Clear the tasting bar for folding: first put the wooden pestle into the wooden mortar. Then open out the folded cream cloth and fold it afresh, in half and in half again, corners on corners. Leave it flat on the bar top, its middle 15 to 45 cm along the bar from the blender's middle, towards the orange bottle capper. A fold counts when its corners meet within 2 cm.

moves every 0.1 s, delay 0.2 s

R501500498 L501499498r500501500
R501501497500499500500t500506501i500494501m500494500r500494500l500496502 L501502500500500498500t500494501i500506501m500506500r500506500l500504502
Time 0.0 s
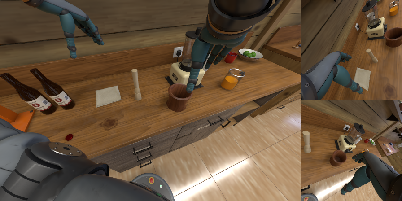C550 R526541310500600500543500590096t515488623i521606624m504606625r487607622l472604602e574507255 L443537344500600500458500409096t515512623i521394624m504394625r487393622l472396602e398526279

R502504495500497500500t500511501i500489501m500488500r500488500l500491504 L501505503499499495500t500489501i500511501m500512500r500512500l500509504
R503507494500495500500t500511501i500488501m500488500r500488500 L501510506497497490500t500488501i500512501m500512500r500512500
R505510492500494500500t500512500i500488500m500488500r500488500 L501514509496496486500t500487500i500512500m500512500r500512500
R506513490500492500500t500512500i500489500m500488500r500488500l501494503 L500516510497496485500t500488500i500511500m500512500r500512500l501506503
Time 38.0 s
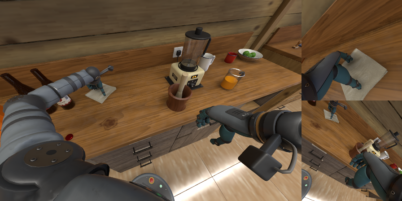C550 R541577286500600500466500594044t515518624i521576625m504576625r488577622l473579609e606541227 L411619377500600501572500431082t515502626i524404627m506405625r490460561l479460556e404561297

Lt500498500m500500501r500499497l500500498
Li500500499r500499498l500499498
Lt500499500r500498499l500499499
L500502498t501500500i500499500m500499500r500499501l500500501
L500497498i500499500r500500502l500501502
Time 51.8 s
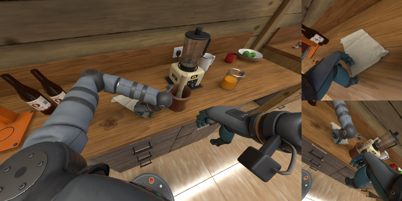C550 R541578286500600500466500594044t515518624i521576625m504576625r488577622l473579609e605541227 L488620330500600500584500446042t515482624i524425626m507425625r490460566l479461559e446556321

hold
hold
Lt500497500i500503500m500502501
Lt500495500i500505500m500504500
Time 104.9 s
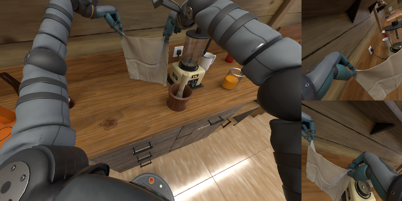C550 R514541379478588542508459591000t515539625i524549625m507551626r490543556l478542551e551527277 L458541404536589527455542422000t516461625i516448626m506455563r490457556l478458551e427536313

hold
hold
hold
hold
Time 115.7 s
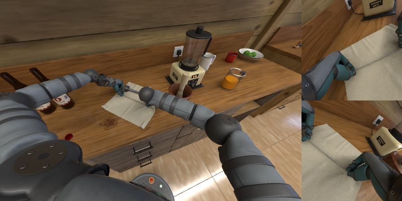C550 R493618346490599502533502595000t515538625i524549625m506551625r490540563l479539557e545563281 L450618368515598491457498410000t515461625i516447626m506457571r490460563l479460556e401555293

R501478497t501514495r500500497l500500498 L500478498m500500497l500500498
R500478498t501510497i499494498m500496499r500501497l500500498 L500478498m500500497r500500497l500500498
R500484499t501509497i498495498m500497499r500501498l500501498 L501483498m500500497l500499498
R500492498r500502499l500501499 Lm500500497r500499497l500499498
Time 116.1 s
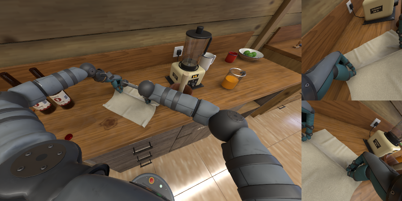C550 R493609346489599502533502594000t515538625i525549625m506550625r490540559l479539554e546559282 L450609367515598491458498409000t515461625i516447626m507457568r490460560l479460554e400553291

Rl500501500 L500498499m500500497l500499498
Rr500501501 Lm500499498l500499498
Rl500500501 Lm500499498r499499499
Lm500499499
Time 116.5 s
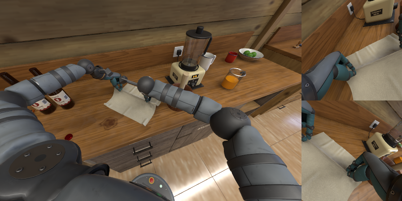C550 R493607346489599502533502595000t515537625i524548625m506550625r490542559l479541553e546558282 L449607367515598491457498410000t515461625i516447626m507456564r491459557l478458551e400553291

R501498499 L501498498m500499499r499499499
R501490500501500499500 L501489499501500500500r500499499
R501480500502500499500 L501479500502500499500r500498499
R502473500503500500500 L502473501503500499500
R503469502504500500500e501480501 L503469502504500499500
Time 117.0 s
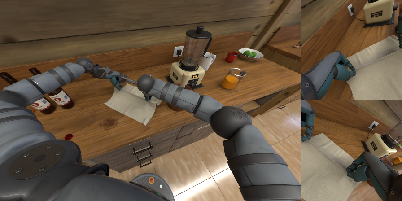C550 R493602346490599503533500595000t515537625i524548625m506550625r490542559l478541554e546555282 L450602368516598492457500410000t515461625i516447626m507455563r490457556l478458551e400552291

R504469504504500499500 L504468504503500499500
R505469507504500499500e497479500 L504468506503500498500
R506471509503500499500e496478499 L505470509503500498500
R506472511503500499500e495482498 L506472511503500499500
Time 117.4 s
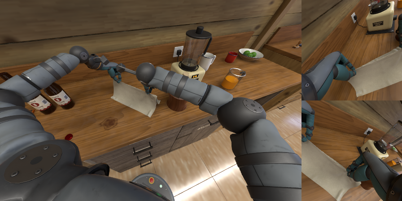C550 R494590349491599509533494594000t515537625i524548625m506550625r490542559l478541554e547547282 L451589370518598497457505410000t515461625i516447626m507455563r490457556l478458551e400551292

R506475511504500500500e495489499 L507476510503500499500
R506480508503500500500e496491499 L506480508503500499500
R504488504 L504488504
L501496500
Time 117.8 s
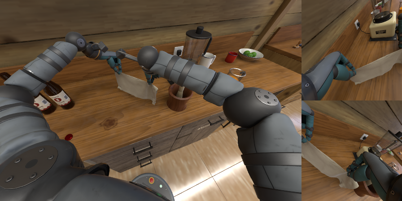C550 R497579355492599513533490594000t515537625i524548625m506550625r490542559l478541554e546540281 L454579376520598501458510410000t515461625i516447626m507455563r490457556l478458551e404552296

R500499498501500500500
hold
L501499498
R501500498
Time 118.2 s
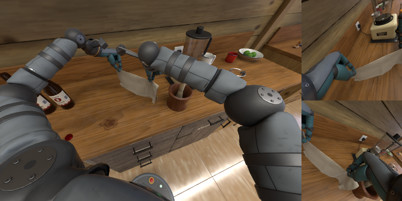C550 R497578355492599514533489594000t515537625i524548625m506550625r490542559l478541554e545539281 L454578376520598502458510410000t515461625i516447626m507455563r490457556l478458551e404552297

hold
L501499498
R501500497
hold
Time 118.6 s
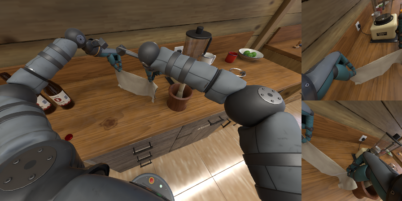C550 R497578355492599514533489594000t515537625i524548625m506550625r490542559l478541554e545539281 L454578376520598502458510410000t515461625i516447626m507455563r490457556l478458551e404552297

hold
hold
hold
hold
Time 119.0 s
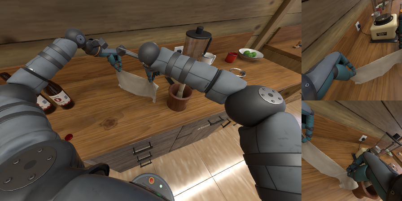C550 R497578355492599514533489594000t515537625i524548625m506550625r490542559l478541554e546539281 L454578376520598502458510410000t515461625i516447626m507455563r490457556l478458551e404552297

hold
hold
R498508492500496500500 L498508492500501500500
R494517485500492500500 L494516485500503500500
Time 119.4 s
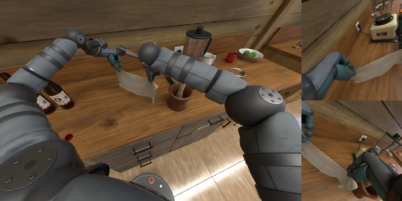C550 R497578355492599514532489594000t515537625i524548625m506550625r490542559l478541554e546539281 L454578376520598502457510410000t515461625i516447626m507455563r490457556l478458551e404552297

R492520479500490500500 L491520480500504500500
R491520476500489500500 L490521477501504500500
R490520475500488500500 L489520474501504500500
R490519474500489500500 L489519473500504500500
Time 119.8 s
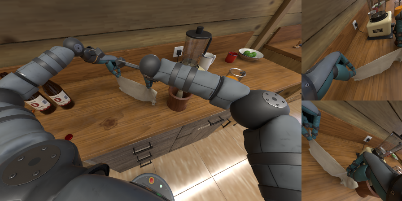C550 R493586347490599513519489598000t515537625i524548625m506550625r490542559l478541554e552543281 L450586369520598501453511412000t515461625i516447626m507455563r490457556l478458551e398550288

R490520475499493501500 L489519475499503500500
R490522476499498500500 L490521477499501500500
R491524478499503500500 L490524478499498500500
R491525479499505500500e490517502 L491525479499497501500e495496486
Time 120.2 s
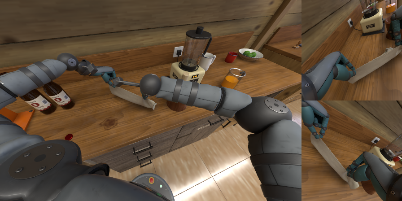C550 R488595337489599511508490599000t514537625i524548625m506550625r490542559l478541554e555547281 L445595358520598500450510414000t515461625i516447626m507455563r490457556l478458551e393545279

R492525480499506500500e490527501 L491525479499497501500
R492526479498506500500e489529500 L492525480499497500500
R492526480499506500500e488532498 L492526480499497500500
R492525480499506500500e486529497 L492525480499497501500
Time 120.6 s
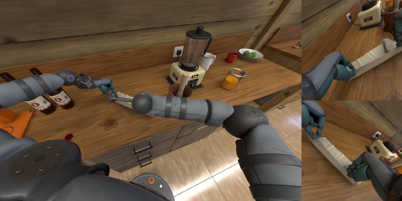C550 R485607329489599510517492598000t515537625i524548625m506550625r490542559l478541554e551557281 L441607350520598499454508412000t515461625i516447626m507455563r490457556l478458551e392542272

R493523482499506500500e487526496 L493523481499497501500
R494519485499505500500e488524495 L494519485
R497511490e493516496 L497511491
R499503496e497504499
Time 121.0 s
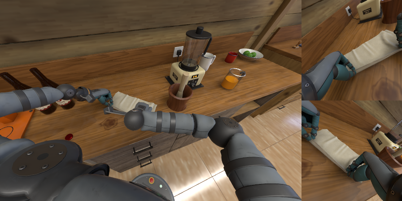C550 R481618321490599510526493596000t515537625i524548625m506550625r490542559l478541554e547569280 L438618342519598499457507410000t515461625i516447626m507455563r490457556l478458551e391540269

hold
hold
hold
hold
L501499498
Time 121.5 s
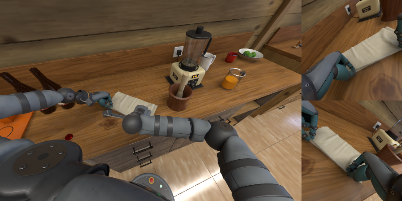C550 R481618321490599510526493596000t515537625i524548625m506550625r490542559l478541554e546570279 L438618342519598499457507410000t515461625i516447626m507455563r490457556l478458551e391540269

R500499499
hold
R501499499
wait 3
R499499494499500501500t501509498i499497499m500498499 L499499494499499501500t501487496i502514495
R498499490498500501500t501500499i501506501m501507500r500500502l500500502 L497499490498499501500t500499499i500502499m500501503r500501502l500501501
R497499488498500501500t500487500i502521503m500514500r499500503 L496499488497500501500t500517500i499482501m500502507r500501505l501501504
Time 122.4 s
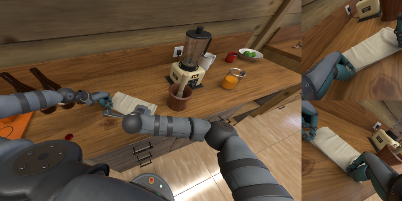C550 R481618321490599509526493596000t515537625i524548625m506550625r490542559l478541554e546570279 L438618341519598499457507410000t515461625i516447626m507455563r490457556l478458551e391540268

R497499488497500501500t500479499i500526500m500525500r500498506l501498504 L496499488497501502500t500526499i498470500m500501507r500503509l501502508
R498496488497500501500i501523499m500520500r500498504l501499504 L497497489498501502500t500525499i499475499l501502507
R499493489498499500500t500490499i499513498r500499503l501499503 L498495491498503501500t500514499i500486498m500500502
R503485493499496500500i499506499 L500491494499508501500t500505500i500496499m500500505r500500502
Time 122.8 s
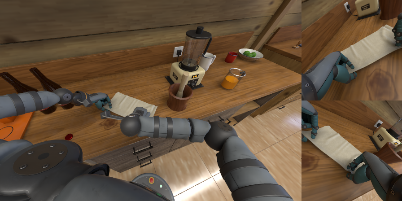C550 R479617316489599505526498597030t515523625i525567628m506569625r490541564l479539557e546571279 L435617337516598494457502410022t515479625i515426627m507457569r490459563l479460557e391538266

R509479496500493500500r500500501l500500501 L502488497501514501500
R520479497501491500500 L505487499502517501500
R531480496501490500500 L508488501502518501500
R540480495501488499500e547480491 L510490503502517501500
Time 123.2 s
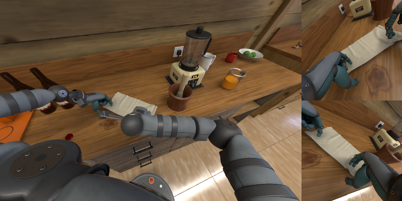C550 R482610314488599504519499598044t515517624i524576626m506576625r490540566l479539560e553567280 L435613335514599492444501417035t515488624i515418625m507457574r490460566l479461559e391540264

R545481494501487499500e553479484 L511492503502516500500
R546480494501487500500 L513494504502516500500
R546480493502487499500 L515496504502517501500
R546480492502487499500 L515496504502518501500
